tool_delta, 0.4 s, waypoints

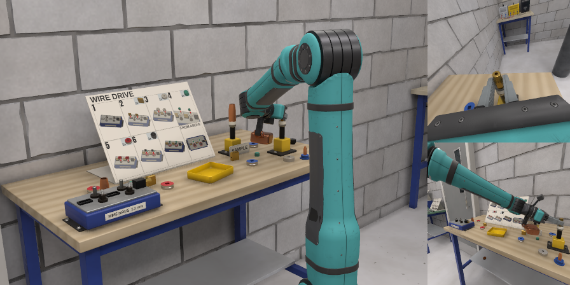R 238 374 1770, 53 35 77, 82 0 -57, 19. Camera 517, -1 26 97, 100 3 0

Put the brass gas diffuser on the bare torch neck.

R497500501500500500481
